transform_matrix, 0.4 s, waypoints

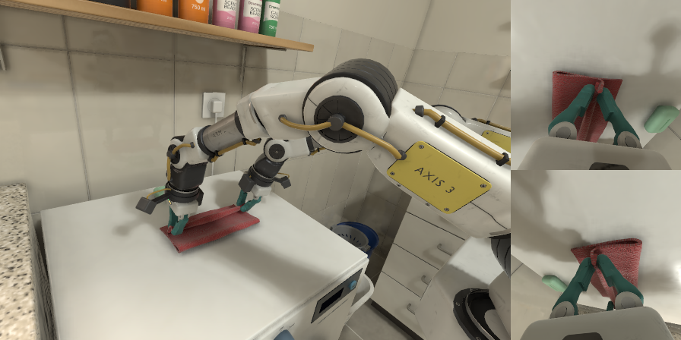R 587 175 881, 29 19 -94, -96 3 -29, 4. L 588 366 878, 16 7 -98, 99 -1 16, 4. Camera 117 573 1256, 68 -61 -40, -62 -77 12
right matrix: 0.028 -0.956 0.292 0.587 -0.981 0.030 0.194 0.175 -0.194 -0.291 -0.937 0.881; gripper: 0.004
left matrix: -0.003 0.986 0.165 0.588 0.998 -0.009 0.069 0.366 0.070 0.165 -0.984 0.878; gripper: 0.004

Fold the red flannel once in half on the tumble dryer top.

right matrix: 0.027 -0.956 0.292 0.588 -0.981 0.031 0.192 0.175 -0.193 -0.292 -0.937 0.880; gripper: 0.032
left matrix: -0.003 0.985 0.172 0.589 0.998 -0.008 0.066 0.367 0.066 0.172 -0.983 0.876; gripper: 0.032
